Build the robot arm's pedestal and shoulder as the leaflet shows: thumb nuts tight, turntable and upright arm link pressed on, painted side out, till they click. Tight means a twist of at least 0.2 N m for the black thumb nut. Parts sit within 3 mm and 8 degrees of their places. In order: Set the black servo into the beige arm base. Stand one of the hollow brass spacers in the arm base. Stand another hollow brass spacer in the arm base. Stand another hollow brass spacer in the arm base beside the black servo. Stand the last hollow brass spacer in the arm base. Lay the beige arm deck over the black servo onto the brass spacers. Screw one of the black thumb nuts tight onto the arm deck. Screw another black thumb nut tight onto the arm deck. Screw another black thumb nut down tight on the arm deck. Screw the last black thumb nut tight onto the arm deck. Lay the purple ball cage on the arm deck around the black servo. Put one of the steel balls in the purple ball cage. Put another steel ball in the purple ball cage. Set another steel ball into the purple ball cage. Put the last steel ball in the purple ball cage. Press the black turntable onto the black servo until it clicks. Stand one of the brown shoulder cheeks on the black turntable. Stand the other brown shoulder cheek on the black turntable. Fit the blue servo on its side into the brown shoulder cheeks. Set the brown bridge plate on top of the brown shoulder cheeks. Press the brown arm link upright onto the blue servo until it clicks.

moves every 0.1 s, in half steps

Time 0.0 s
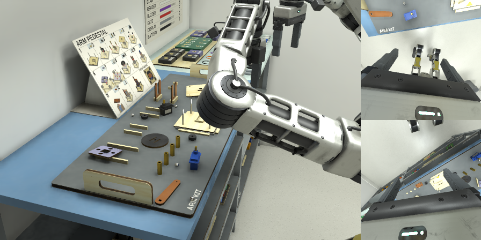C526 R579582524500600500436500423110e638560550 L541594472500600500564500577110e522572410

hold
B500500497
B500500491
B500500482
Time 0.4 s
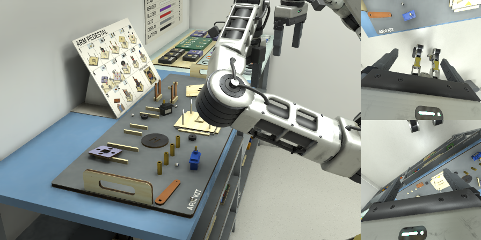C526 R581582525500600500434500424110e639560550 L541594473500600500565500576110e522572411

B500500472
R502500501 B500500462
L502500501 B500500454
B500500447
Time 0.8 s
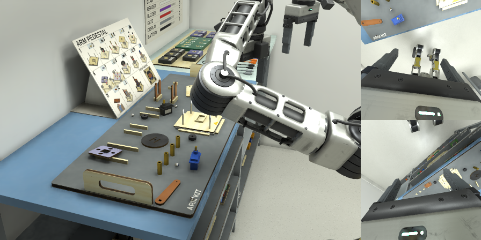C526 R591582531500600500426500433110e651560550 L546594485500600500574500567110e519572424

B500500440
B500500433
R502500501 L502500501 B500500428
B500500424
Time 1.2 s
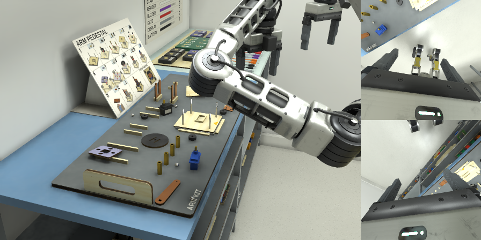C526 R610582539500600500414500449110e671560545 L557594502500600500586500551110e518572447

B500500420
B500500418
B500500417
B500500418
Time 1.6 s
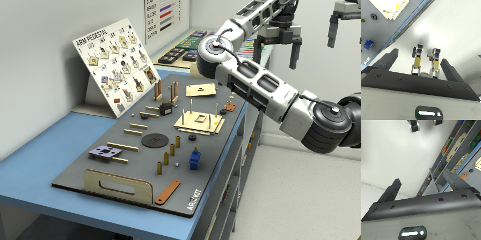C526 R635582542500600500404500472110e695560534 L574594520500600500596500529110e523572475

B500500419
B500500421
B500500424
B500500429
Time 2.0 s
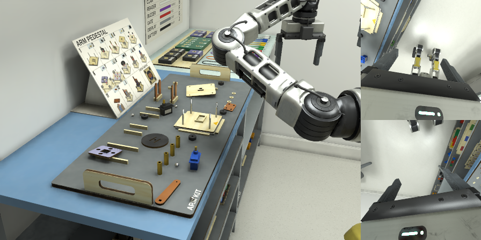C526 R658582540500600500400500494110e715560517 L594594533500600500600500506110e534572501

B500500434
B500500440
B500500448
B500500456
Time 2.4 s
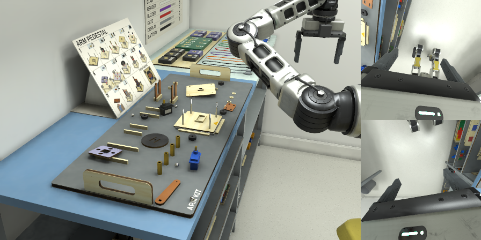C526 R674582535500600500401500511110e728560502 L610594539500600500599500489110e547572519

B500500464
L499500502 B500500473
R497500500 L497500500 B500500483
B500500492
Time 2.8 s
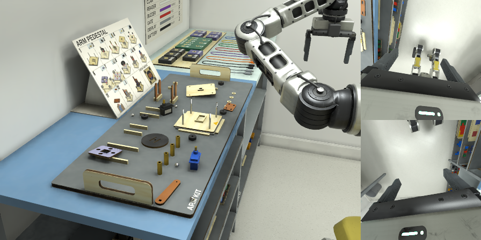C526 R681582532500600500402500518110e732560494 L617594540500600500598500482110e554572526

B507500498
B521500500
B537500500
B548500500
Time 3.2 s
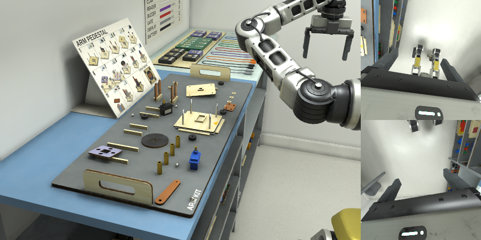C526 R683582542500600500402500519110e734560502 L618594551500600500598500482110e555572534

B550500500
B543500500
B529500500
B513500500
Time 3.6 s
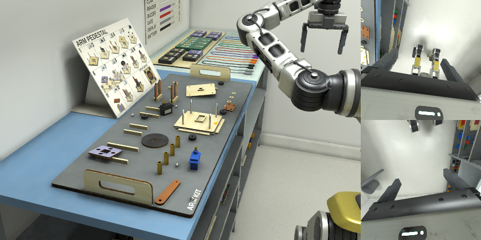C526 R686582559500600500402500519110e737560520 L622595567500600500598500482110e559572552

B502500504
B500500510
B503500518
B506500526
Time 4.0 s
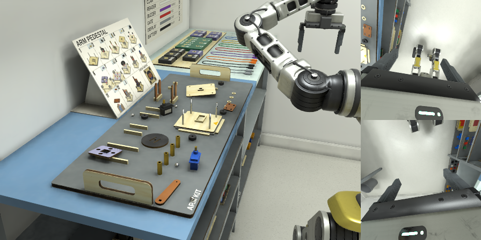C526 R682582561500600500401500515110e736560524 L618594567500600500599500485110e556572551

R499500502 L499500502 B508500534
B510500540
L497500500 B511501547
B512501553
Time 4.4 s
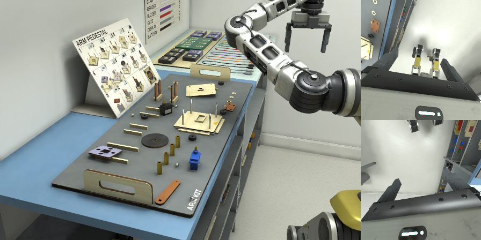C526 R671582570500600500400500502110e729560538 L606594567500600500600500498110e548572544

R497500500 B514501559
B515501564
B516501570
B516501574
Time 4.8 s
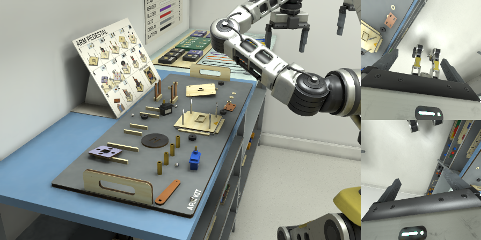C526 R650582580500600500402500483110e715560559 L587594564500600500598500518110e535572531

B517501577
B518501580
B519501582
L498500499 B519501584
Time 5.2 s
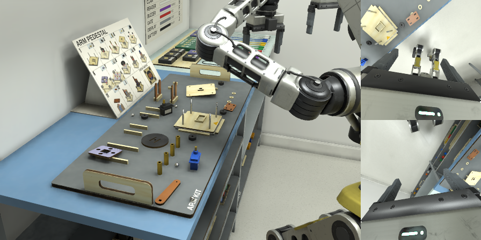C526 R624582586500600500408500460110e692560581 L567594556500600500591500541110e524572512

B519502585
B519502586
B520502585
B519501584
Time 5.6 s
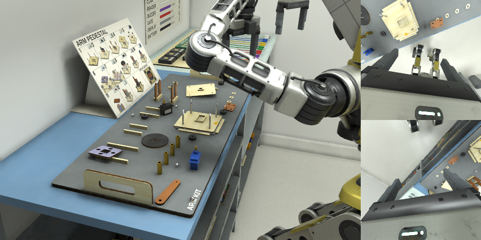C526 R595582586500600500422500438110e662560599 L547594543500600500578500562110e517572489

B518501581
B518501579
B518501576
B517501572
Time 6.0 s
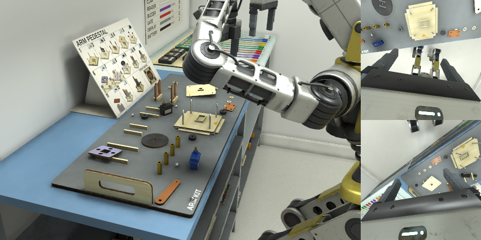C526 R569582580500600500438500421110e631560607 L533594526500600500562500579110e516572467

R500500500 B515501568
B514501563
B513501557
L500500503 B511501551
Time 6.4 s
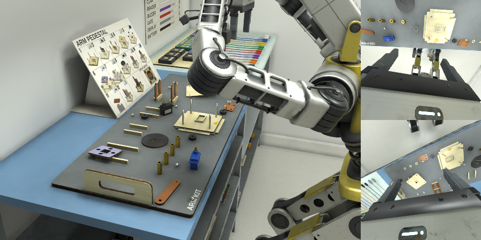C526 R551582571500600500453500412110e605560609 L524594511500600500546500589110e519572449

B510500544
B509500538
R502500501 B507500531
B505500523
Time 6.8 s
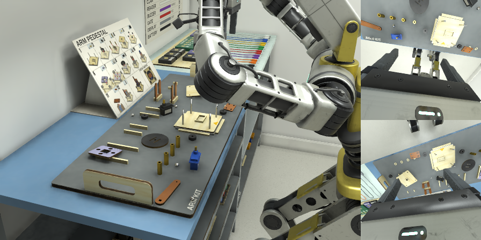C526 R541582564500600500463500407110e589560607 L521594502500600500537500593110e523572439

B503500515
R502500504 L500500503 B502500508
R500500503
hold
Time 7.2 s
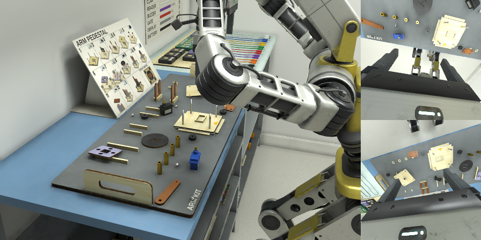C526 R539582563500600500465500406110e586560607 L520594501500600500535500594110e524572436

hold
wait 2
R500494500 L500494500
R500482500e500482500 L500482500e500482500
R500466500e500464500 L500466500e500464500
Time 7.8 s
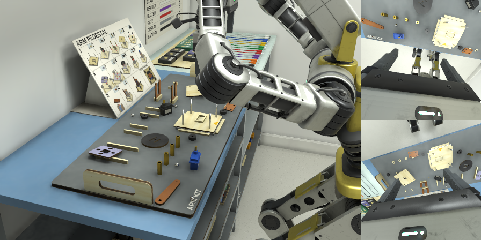C526 R539581563500600500465500406110e586558607 L520594501500600500535500594110e524571437

R500452500e500454500 L500452500e500454500
R500446500e500452497 L500446500e500452503
R500450500e500454497 L500450500e500454503
R500458500e500458500 L500458500e500458500
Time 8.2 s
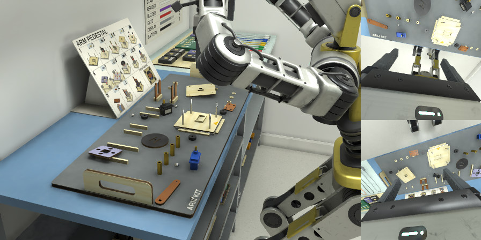C526 R539569563500600500465500406110e586548606 L520582501500600500535500594110e524561437

R500460500e500458500 L500458500e500458500
R500462500e500460503 L500462500e500460497
R500474500e500468506 L500474500e498466496
L500492500
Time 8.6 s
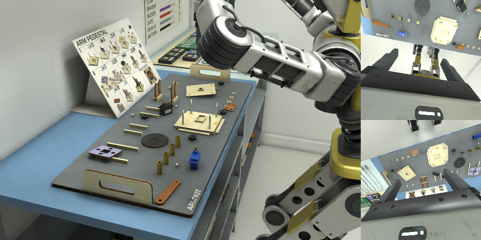C526 R539562563500600500465500406110e586540607 L520575501500600500535500594110e524552437

hold
hold
hold
hold
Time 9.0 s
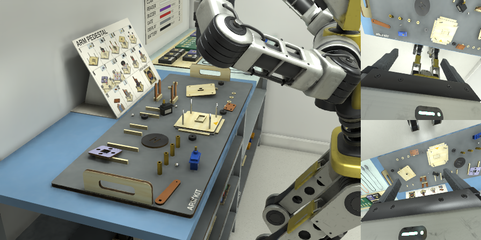C526 R539562563500600500465500406110e586540607 L520575501500600500535500594110e523552436

R486502498500502500500e499492492 L490504494e505494491
R469510497500508500492e497484482 L479512485500500500488e511490478
R448526492500524500500e494480474 L464530474e516492463
R437540490500542500483e486482467 L455554466500498500468e519496453
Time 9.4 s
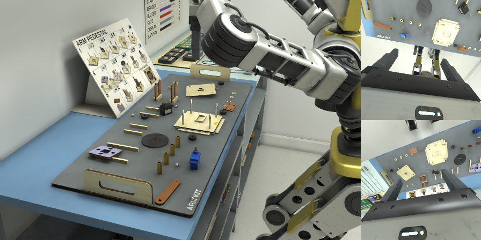C526 R533564562500600500458500409102e585537604 L516578498500600500535500594110e526551432

R430552492500560500500e475494468 L448578463e519506450
R431562494500572500490e468508473 L446592461500498500460e510526455
R436570492502576501500 L449602464500498500460e500544466
R438574492502576501490 L454606468500498500466e499548470
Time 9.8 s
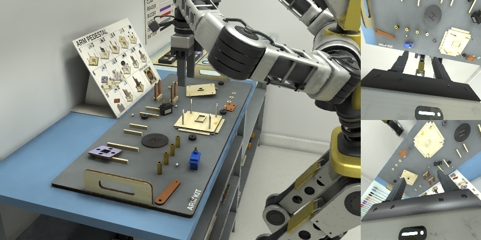C526 R519577560501600500420501440081e578538597 L505596490500600500533500594061e528556423

R443576493500574503500 L460608470
R444576494499574502490 L464608474500498500489
R447578494500574500500 L471602478
R450582494500574500489 L479588485
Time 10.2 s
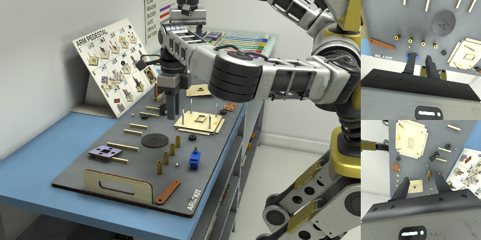C526 R507593559501600500400501492061e571545591 L497619484501600500532500595026e527566419

R454582495502574501500 L487562491
R456584496502574501490 L494538498
R459584496500574503500 L498516499
R461586496500572503493
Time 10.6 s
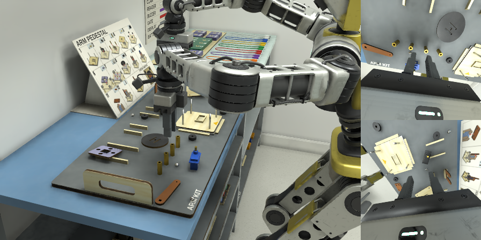C526 R497611558500600500411500545040e564554586 L496629483501600500532500595026e527570418

R469586497500562500500
R474584496500548500500
R481566497500530503500e486530483 L500500500
R490544499
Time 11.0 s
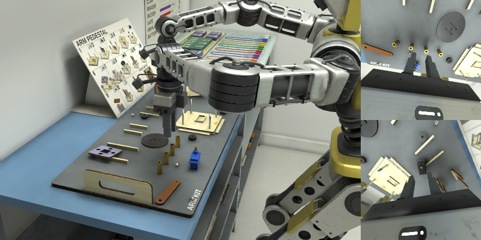C526 R491629557500600500433500574033e559563580 L495629483500600500532500595026e527570418

R496520499500502500500
R498508499500500500500
hold
hold
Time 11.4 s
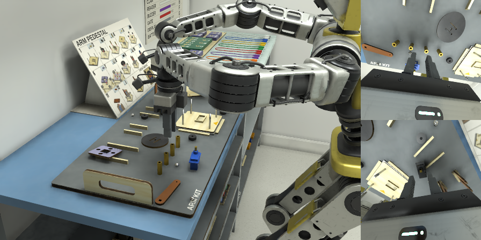C526 R491631557500600500434500575033e558565580 L496629483500600500532500595026e527570418

hold
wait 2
R499510502500502500500
R497522503
R499534502
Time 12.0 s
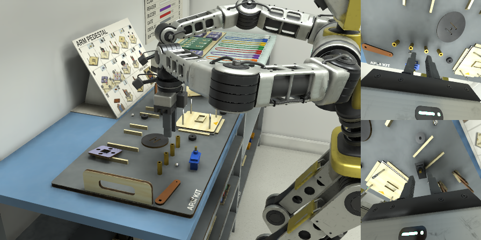C526 R491633557500600500434500575033e558566580 L496629483500600500532500595026e527570418

R499538502500502500500
R500536500
R500528500500500500500
R500516500
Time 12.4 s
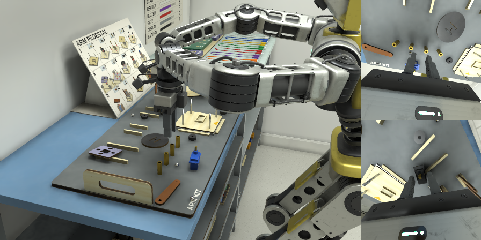C526 R491641557500600500435500576033e557570579 L496629483500600500532500595026e527570418

R500506500500500500475
hold
hold
hold
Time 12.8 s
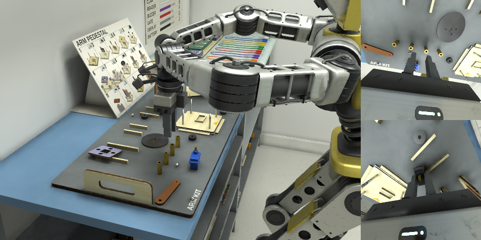C526 R491641557500600500435500576019e557570579 L496629483500600500532500595026e527570418

R500496500
R500484500
R504464498500498500500
R519438490500488500500
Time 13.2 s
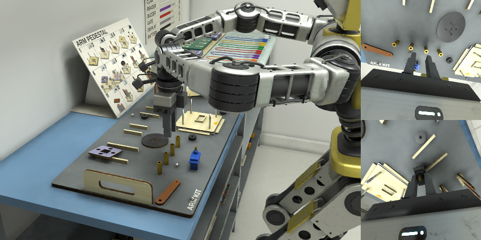C526 R491638557500600500434500575019e558568580 L496629483500600500532500595026e527570418

R535418480500476500500
R559414466500466500500
R579428455498460499500
R593464448498460499500
